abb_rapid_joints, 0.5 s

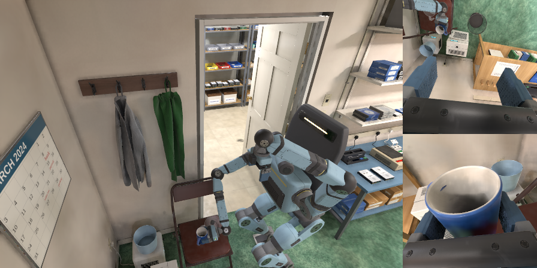R joints 75 -3 -127 76 3 -87 -52, 654 48 691, 97 -13 -19, -13 -99 -1, 78. L joints 169 23 -140 68 -27 115 -153, 464 285 1483, 0 0 -100, 0 100 0, 94. Torso joints 172. Camera 896 909 2139, -22 -81 -54, -96 26 0
T_ROB_R: MoveAbsJ [75.2,-3.3,-126.6,76.4,3.3,-87.2,-51.8], vmax, fine, tool0;
T_ROB_R: g_MoveTo 77.7;
T_ROB_L: MoveAbsJ [168.7,22.7,-140.0,68.0,-27.4,115.2,-153.4], vmax, fine, tool0;
T_ROB_L: g_MoveTo 94.0;
Set_torso [172.3];

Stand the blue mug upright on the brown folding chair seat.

T_ROB_R: MoveAbsJ [59.8,-6.0,-124.0,58.6,-9.5,-81.0,-50.9], vmax, fine, tool0;
T_ROB_R: g_MoveTo 67.7;
T_ROB_L: MoveAbsJ [168.8,22.7,-140.0,67.9,-27.3,115.2,-153.4], vmax, fine, tool0;
